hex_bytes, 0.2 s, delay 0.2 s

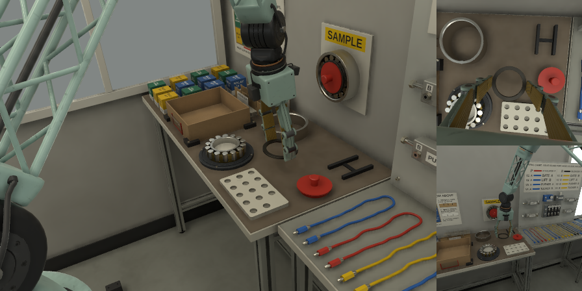R 115 566 963, 10 99 10, 34 6 -94, 101. Camera 646, -5 50 87, 99 11 0

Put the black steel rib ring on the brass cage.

7356B87F682480D64579F
